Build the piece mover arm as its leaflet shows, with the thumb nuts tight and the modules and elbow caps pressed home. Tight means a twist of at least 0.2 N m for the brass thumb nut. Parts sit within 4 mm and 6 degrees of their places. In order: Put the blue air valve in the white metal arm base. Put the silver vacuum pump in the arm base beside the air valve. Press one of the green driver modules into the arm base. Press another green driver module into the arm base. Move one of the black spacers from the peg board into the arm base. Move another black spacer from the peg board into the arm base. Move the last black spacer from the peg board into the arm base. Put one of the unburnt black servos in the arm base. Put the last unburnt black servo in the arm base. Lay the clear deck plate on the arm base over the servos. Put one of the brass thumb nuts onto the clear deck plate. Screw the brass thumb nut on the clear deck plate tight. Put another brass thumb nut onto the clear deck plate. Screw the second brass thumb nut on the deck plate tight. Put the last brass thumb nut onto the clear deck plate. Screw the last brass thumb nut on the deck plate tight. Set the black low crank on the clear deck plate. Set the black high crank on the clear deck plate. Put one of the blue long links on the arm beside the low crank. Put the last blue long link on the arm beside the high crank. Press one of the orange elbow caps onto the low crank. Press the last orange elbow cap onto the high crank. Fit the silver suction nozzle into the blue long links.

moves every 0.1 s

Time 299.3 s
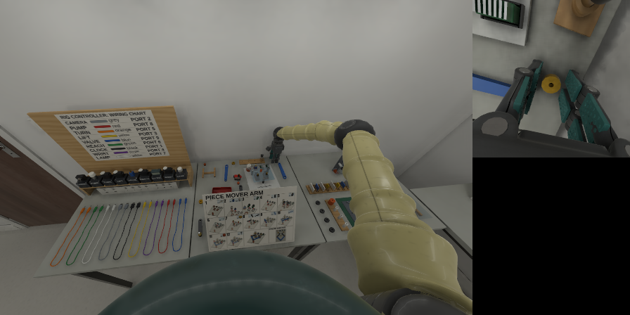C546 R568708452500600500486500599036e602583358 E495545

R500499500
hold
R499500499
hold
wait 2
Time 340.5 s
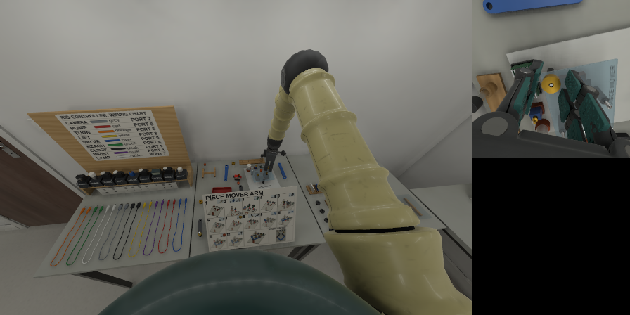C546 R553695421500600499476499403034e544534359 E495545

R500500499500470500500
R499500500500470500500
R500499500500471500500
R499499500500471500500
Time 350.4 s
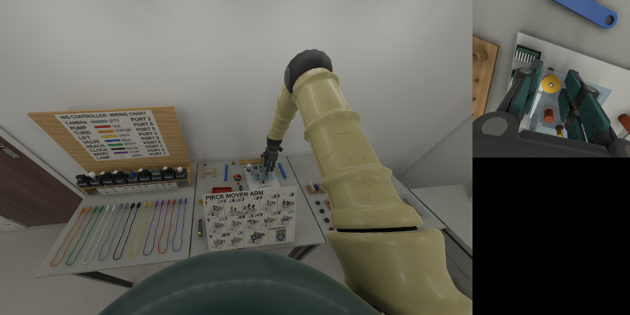C546 R553695421501600499528499404034e548534360 E495545

R500499500500470500500
R499499500500470500500
R500500500500471500500
R500500500500470500500
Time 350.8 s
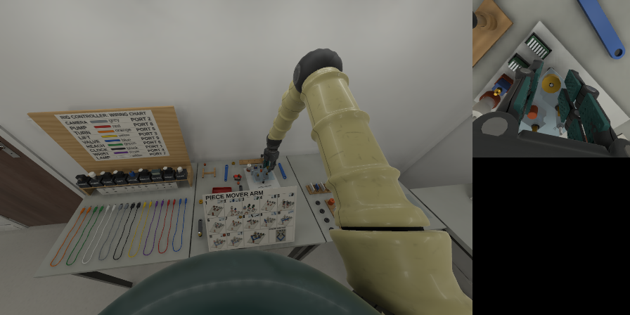C546 R553695421501600499568499426034e554534360 E495545

R500500500499470500500
R499499500499470500500
R500499500500470500500
R500500499500470501500
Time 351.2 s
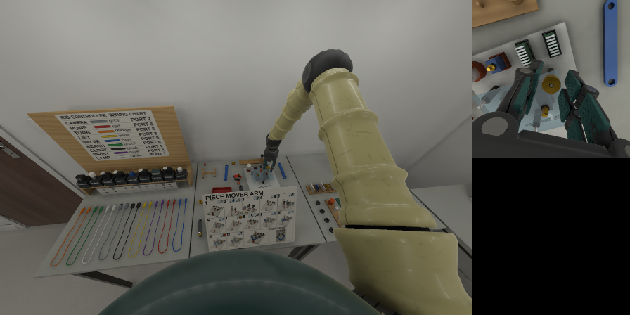C546 R553695421502600499594498465034e560534360 E495545

R500500499500477501500
R501500500500490500500
hold
hold
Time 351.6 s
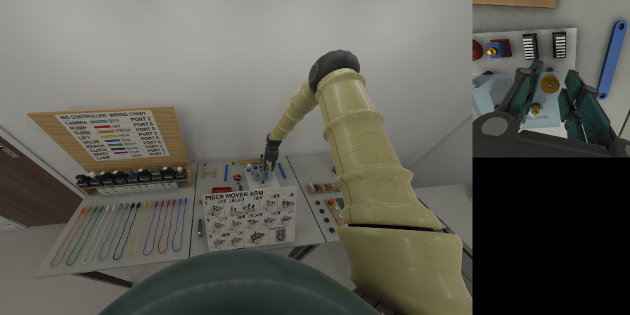C546 R553695421501600499599499485034e564535360 E495545

hold
R499499500
hold
hold
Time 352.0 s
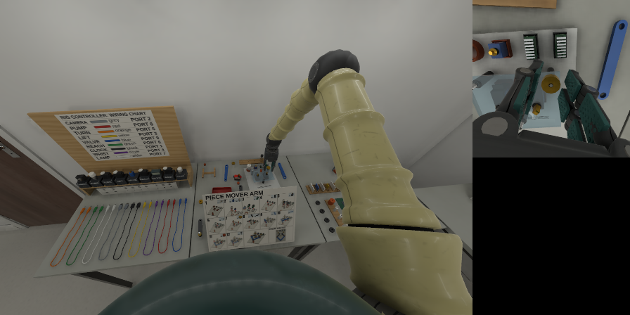C546 R553695421501600499599499485034e564534360 E495545

hold
R500500499500500500466
hold
R500500500
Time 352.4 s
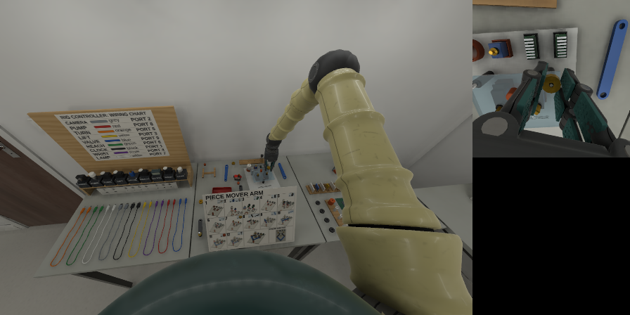C546 R553695421501600499599499485022e564534360 E495545

hold
hold
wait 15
R500500500500509500500
R500500500500525500500
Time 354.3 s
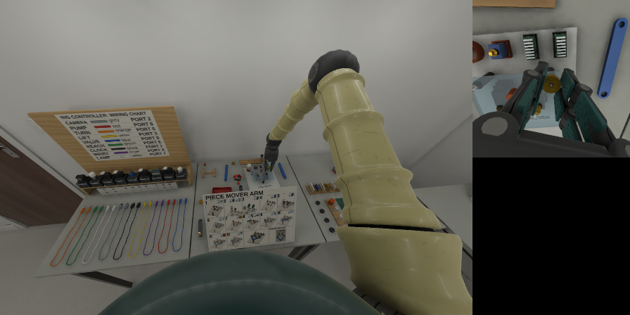C546 R553695421501600499598499479021e563534360 E495545

R499500500500535500500
R499500500500538499500
R499500500500539499500
R499500500500539499500
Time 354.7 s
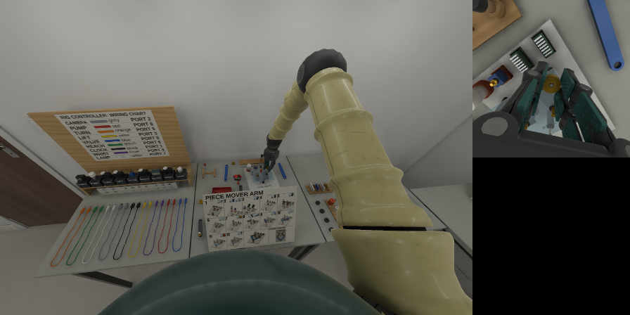C546 R553695421500600499571499430021e555534360 E495545

R500500499500538499500
R500500499500538499500
R500500499500539499500
R499500499500539499500
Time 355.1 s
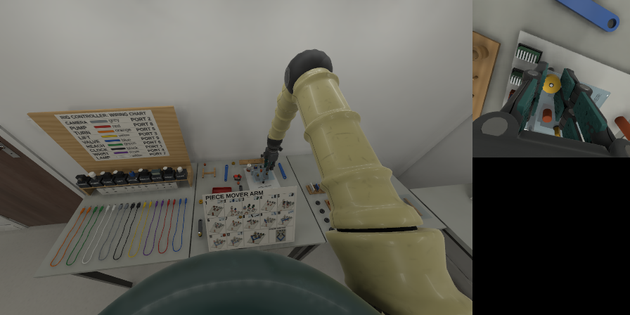C546 R553695421500600499519499402021e546534359 E495545

R499499499500538499500
R499499499500538499500
R500499499499539500500
R500499499499538500500
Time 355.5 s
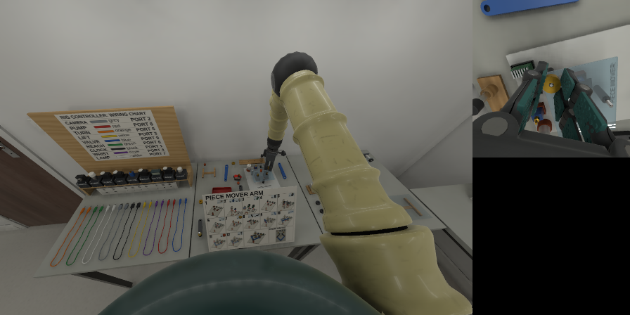C546 R553695421499600499460498408021e537536359 E495545

R500499499500538499500
R499499500500539499500
R499499500499539500500
R499499500500538500500
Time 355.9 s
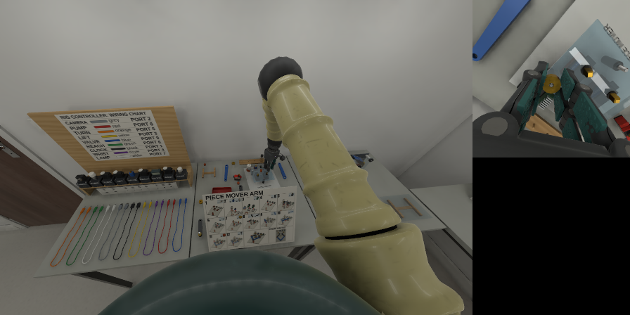C546 R553695421498600499416498446021e528538358 E495545

R499499500500538499500
R499499500500539499500
R500499500500539500500
R500499500500529500500
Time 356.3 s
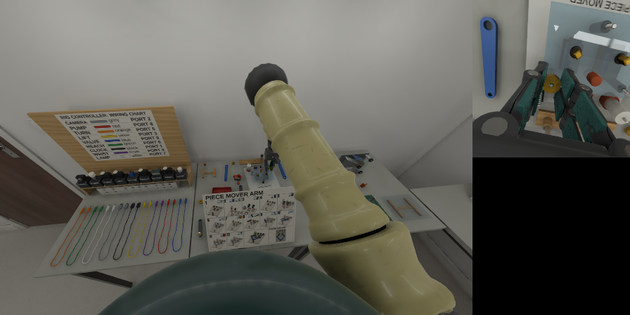C546 R553695421498600500400498496021e519542356 E495545

R500499500500514500500
hold
hold
R500500500500500500515
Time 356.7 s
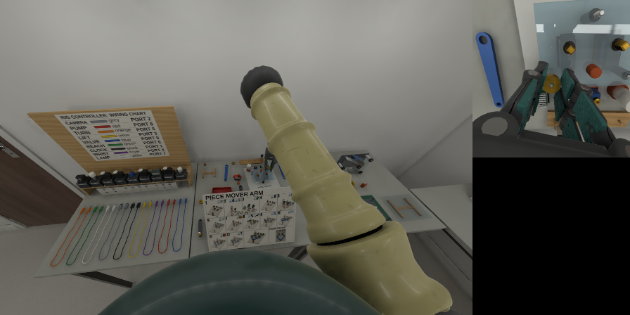C546 R553695421498600500401498516021e517543356 E495545

R500500500500500500513
hold
R500500499
hold
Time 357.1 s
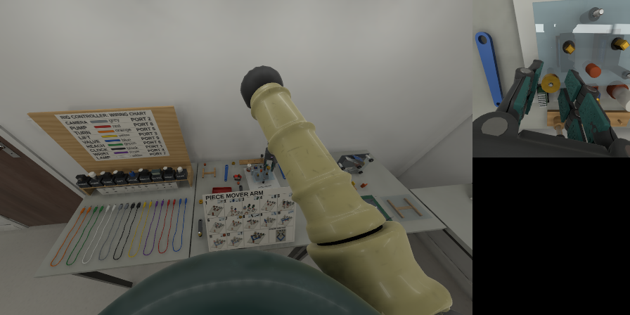C546 R553695421498600500401498516034e517543356 E495545

hold
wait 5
R500500500500493500500
R500500500500481500500
R500499500500472500500
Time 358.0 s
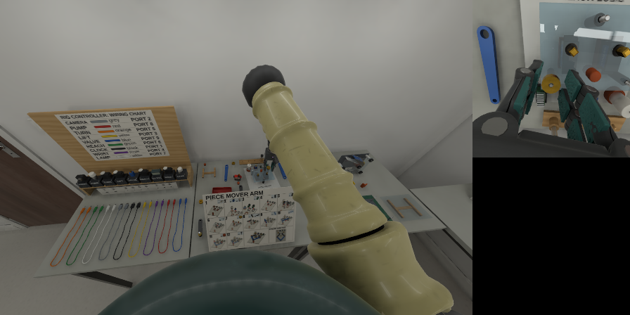C546 R553695421499600500400499502034e519542357 E495545

R500499500500470500500
R500499500500470500500
R499500500500470500500
R500500500500470500500
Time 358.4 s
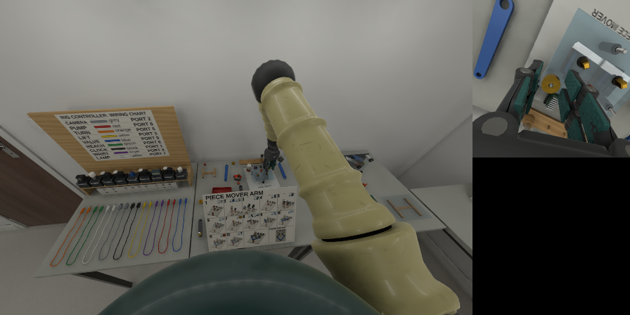C546 R553695421499600499407499462034e525539358 E495545

R500500500500470501500
R499499500500470501500
R500499499500470500500
R499500500500470500500
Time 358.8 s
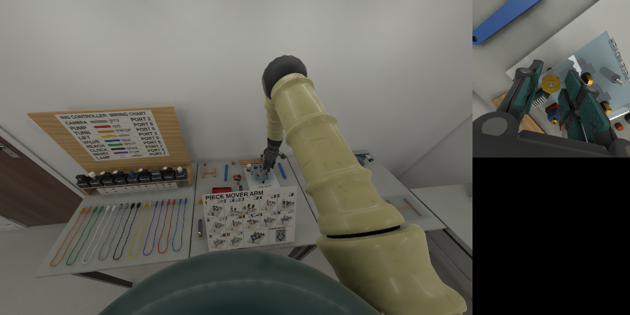C546 R553695421499600499439498421034e532537358 E495545

R500500500500470500500
R500499500500470500500
R501499500500471500500
R499499500500470500500
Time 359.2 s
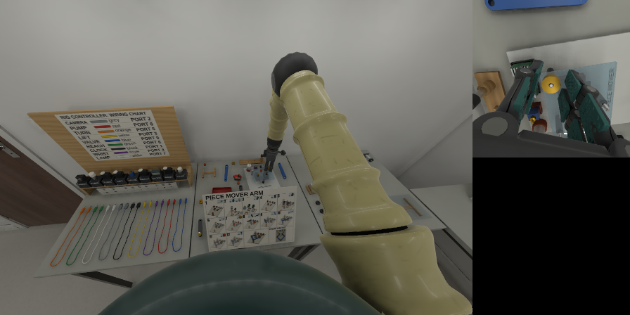C546 R553695421500600498481498402034e539536359 E495545

R499500500500470500500
R500500499500470500500
R500500499500471501500
R500500499500471501500
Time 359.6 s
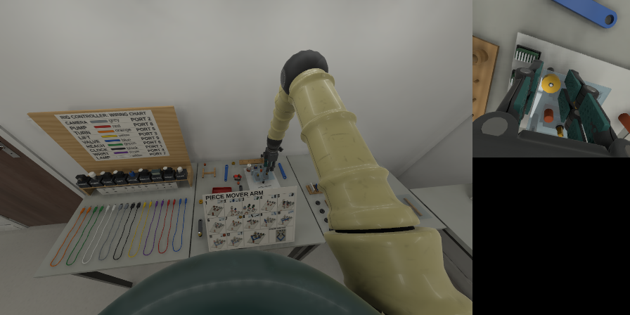C546 R553695421500600498527499404034e546534360 E495545

R500500500500470500500
R500499500500470500500
R499500500500470500500
R501500500500470500500
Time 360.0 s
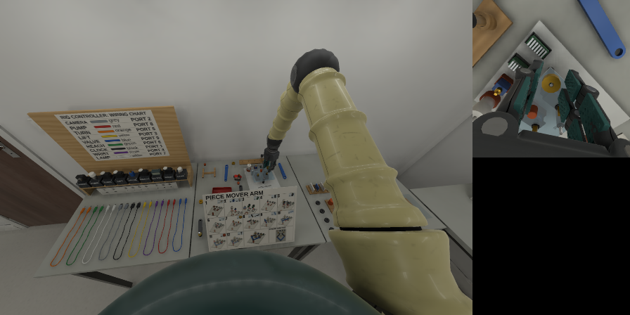C546 R553695421500600498563499422034e552534360 E495545

R500500500500470500500
R500500500500470500500
R499500500500471500500
R500500500500471500500
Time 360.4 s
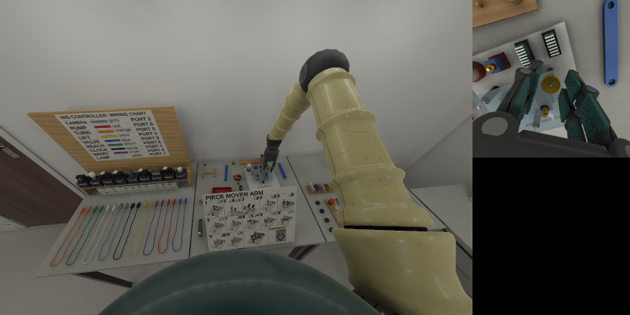C546 R553695421501600499593498464034e558534360 E495545

R500500499500477500500
R500500499500489500500
hold
hold
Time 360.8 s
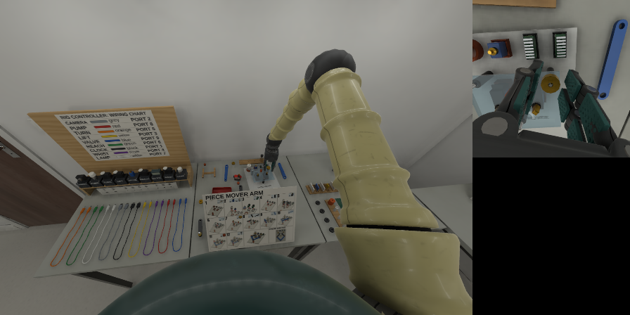C546 R553695421501600499599499485034e561534360 E495545

R499500500
hold
hold
hold
R499500500500500500466
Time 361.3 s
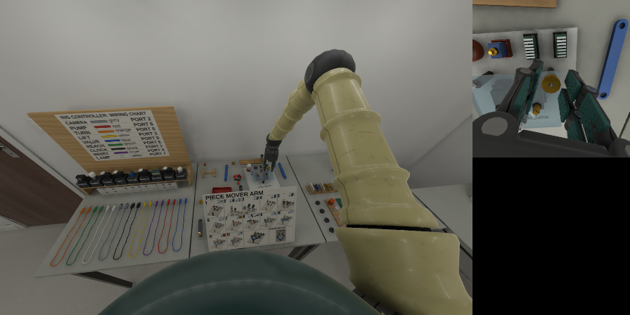C546 R553695421501600499599499485034e561534360 E495545

hold
hold
hold
R500500499
hold
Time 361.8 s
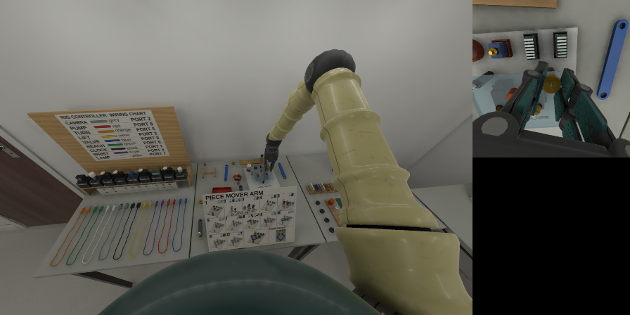C546 R553695421501600499599499485021e561534360 E495545

hold
hold
R500499500
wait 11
R500499500500509500500
R500499500500525500500
R500499500500536499500
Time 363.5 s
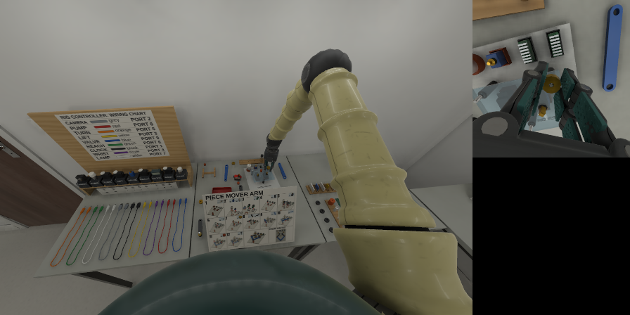C546 R553695421501600499595499467021e559534360 E495545

R499499499500539499500
R499499499500539499500
R499499499500539499500
R499499499499539499500
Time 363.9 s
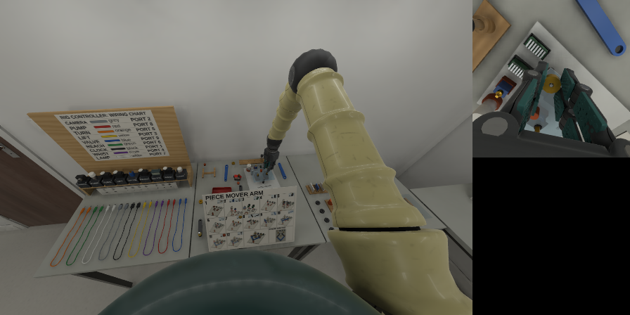C546 R553695421500600499553499415021e550534360 E495545

R499499499499538499500
R499499499500538499500
R499499499500539500500
R499499499499539500500
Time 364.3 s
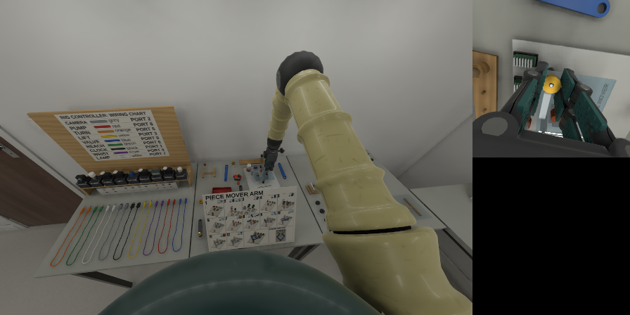C546 R553695421499600499496499400021e541535359 E495545

R499499499499539500500
R499499499499538500500
R499499499499539500500
R499499499499539500500
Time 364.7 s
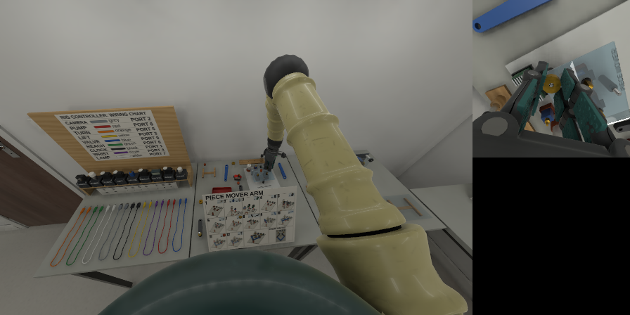C546 R553695421498600499440499420021e533537358 E495545

R499499500499538500500
R499499500499538500500
R499499500499539500500
R499499500499539500500
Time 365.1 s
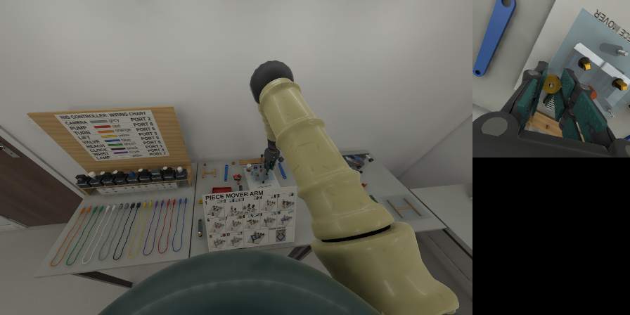C546 R553695421498600500406498467021e523540357 E495545

R500499499499539500500
R500499499500539500500
R499499499500530500500
R499499500500515500500
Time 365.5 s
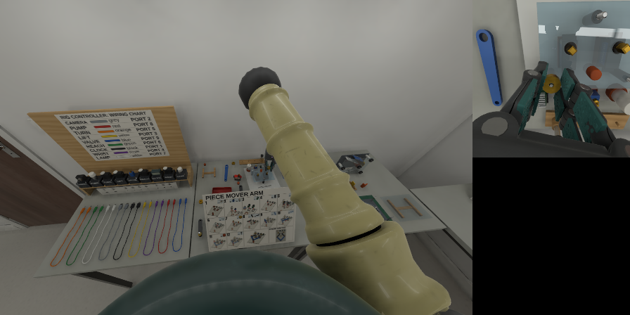C546 R553695421499600500401498515021e516543356 E495545

hold
hold
R500500500500500500514
R500500500500500500513
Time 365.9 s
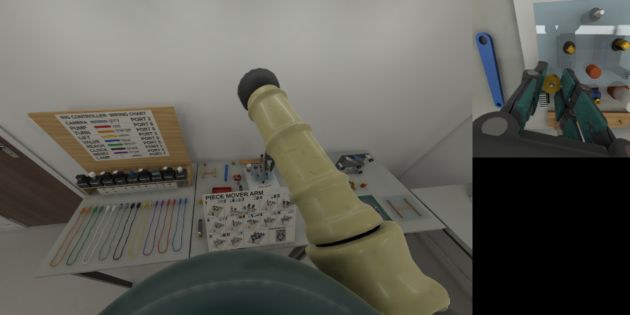C546 R553695421499600500401499516030e515544356 E495545

hold
hold
hold
hold
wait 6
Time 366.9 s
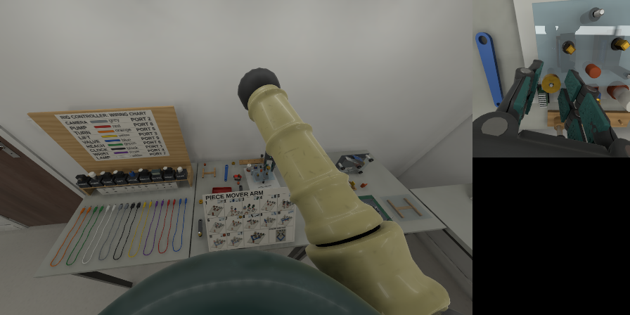C546 R553695421499600500401499516034e515544356 E495545

R500499500
hold
hold
hold
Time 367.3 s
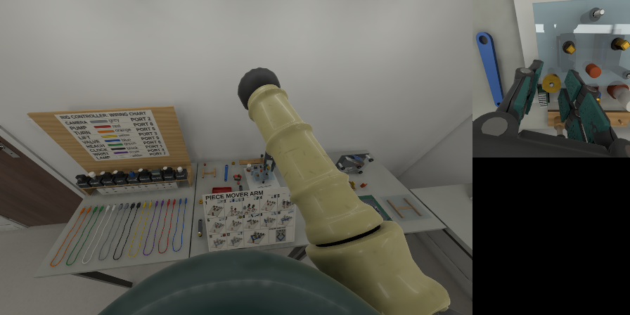C546 R553695421499600500401499516034e515544356 E495545

R500500499500493500500
R500500499500481500500
R500500500500472500500
R500499500500470500500
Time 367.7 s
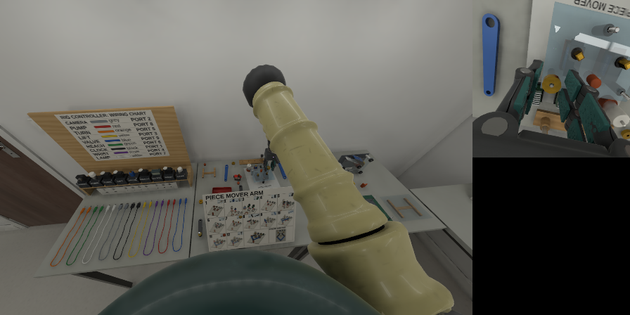C546 R553695421499600500401499485034e519542356 E495545

R499499500500470500500
R499499500500470500500
R499499499500470500500
R500500500500470501500
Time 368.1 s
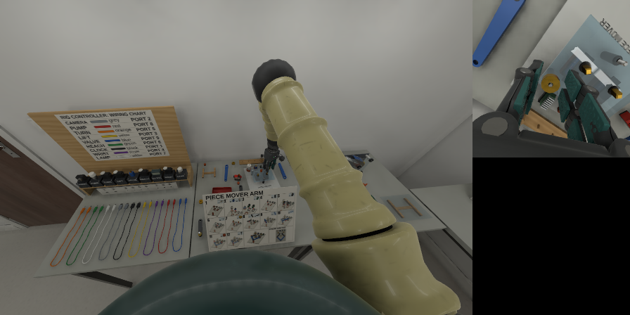C546 R553695421499600499418499442034e525539357 E495545

R500500500500470501500
R500500500500470500500
R500500499500470500500
R499499500500470500500
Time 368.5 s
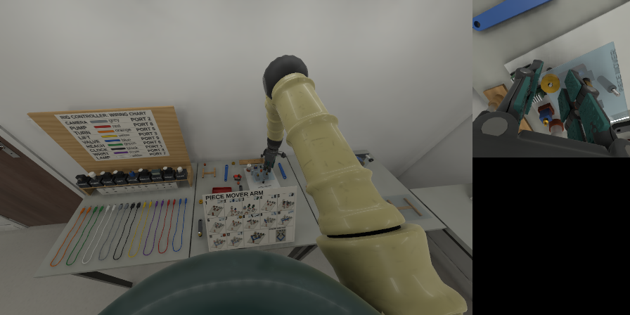C546 R553695421499600499453498412034e532537358 E495545

R501499500500471500500
R500499500500470500500
R500500500500470500500
R499500500500470500500
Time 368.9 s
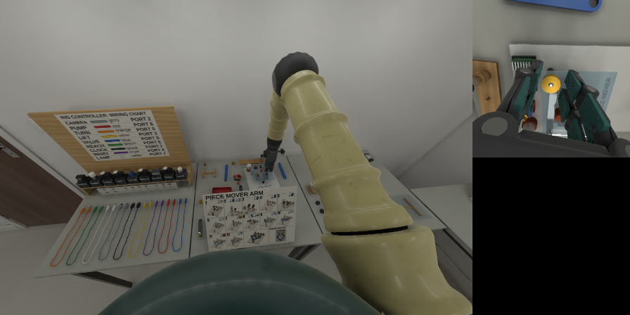C546 R553695421500600498498498400034e539536359 E495545

R500500500500470500500
R500499500500471500500
R500500499500471500500
R500500499500470500500
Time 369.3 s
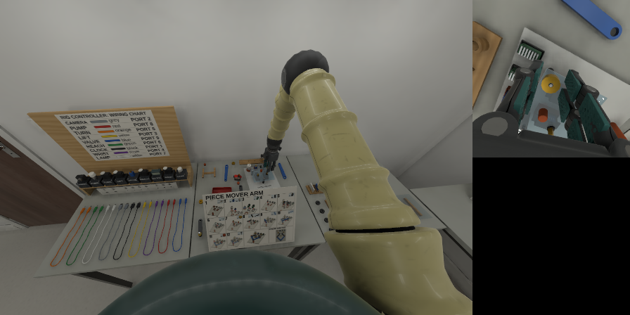C546 R553695421501600499543499410034e545535360 E495545

R500500499499470500500
R500500500499470500500
R499500500500470501500
R499500500500470501500
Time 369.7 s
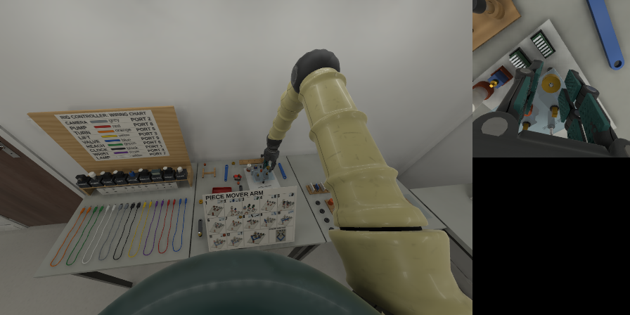C546 R553695421501600498579498439034e552534360 E495545

R500500500500471500500
R500499500500471500500
R500500499500470500500
R500500499500477500500
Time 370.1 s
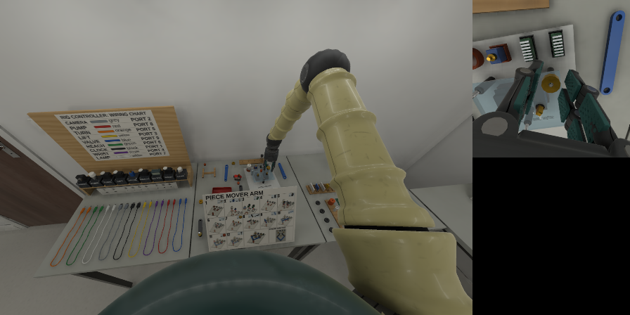C546 R553695421501600499597498475034e558534360 E495545

R500500499500489500500
R499500500
hold
hold
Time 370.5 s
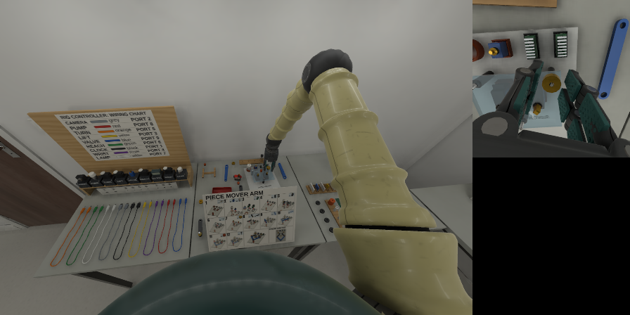C546 R553695421501600499599498484034e559534360 E495545

hold
hold
hold
R500500500500500500466
hold
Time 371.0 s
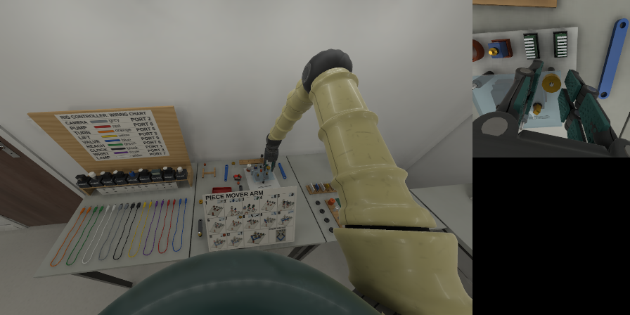C546 R553695421501600499599498484034e559534360 E495545

hold
R500500500
hold
hold
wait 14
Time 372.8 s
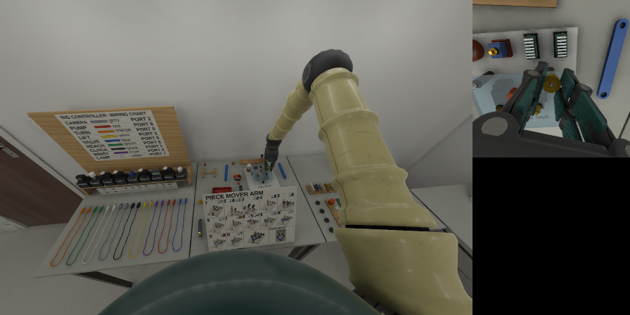C546 R553695421501600499599499484021e560534360 E495545

R500500500500509500500
R500500500500525500500
R500500500500536500500
R499499500500539499500
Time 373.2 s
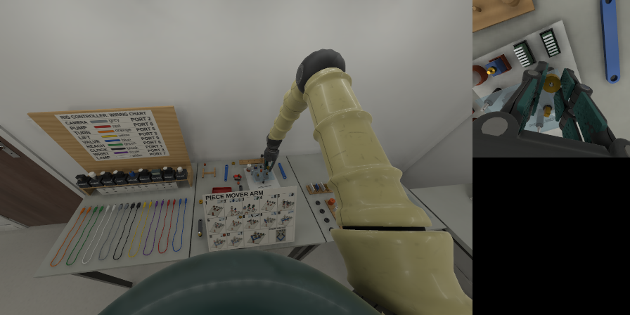C546 R553695421501600498585499447021e555534360 E495545

R499499500500539499500
R499499500500539499500
R499499499500539499500
R499499499500539499500
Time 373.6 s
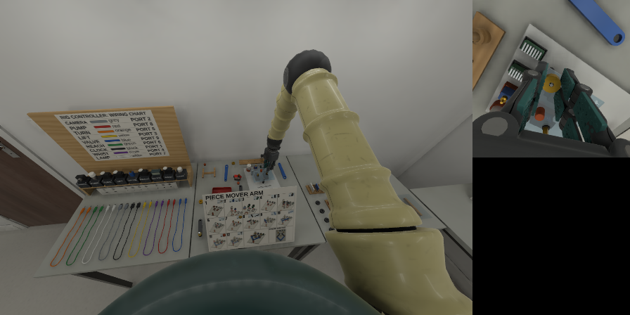C546 R553695421500600498540499408021e546535359 E495545

R499499499500539499500
R499499499500538499500
R499499499500538499500
R499499499500539499500
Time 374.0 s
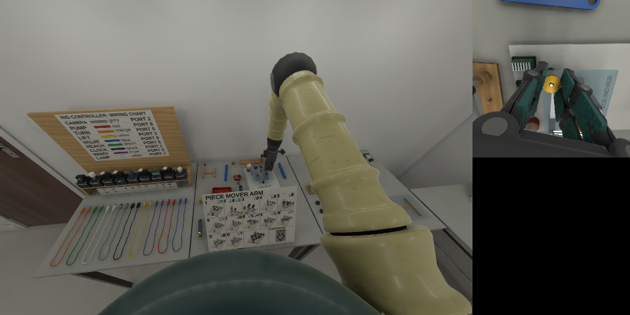C546 R553695421499600499481499402021e537536359 E495545

R499499500500539500500
R499499500500538500500
R499499500499538499500
R500499500499538499500
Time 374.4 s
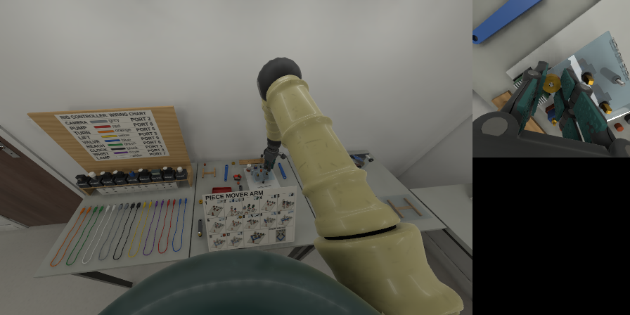C546 R553695421499600499429498429021e528538358 E495545

R499499500500539500500
R500499499500539500500
R500499499500538500500
R500499499500539500500
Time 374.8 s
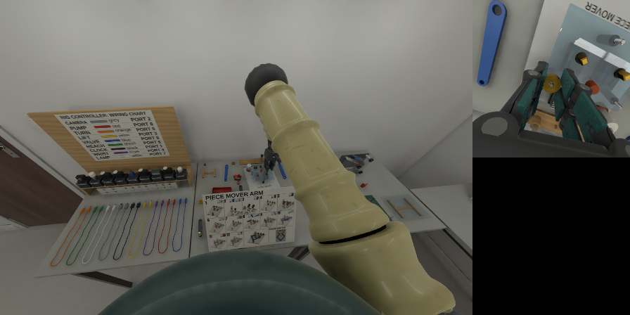C546 R553695421498600500403498474021e520541357 E495545

R499499500500539499500
R499499500500529499500
R499499500500514500500
hold
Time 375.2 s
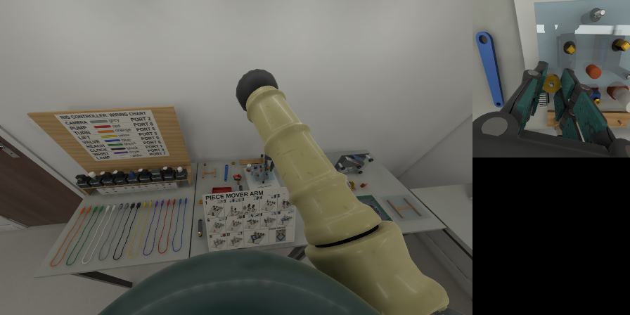C546 R553695421499600500401499516021e514544356 E495545

hold
R500499500500500500515
R499499500500500500513
hold
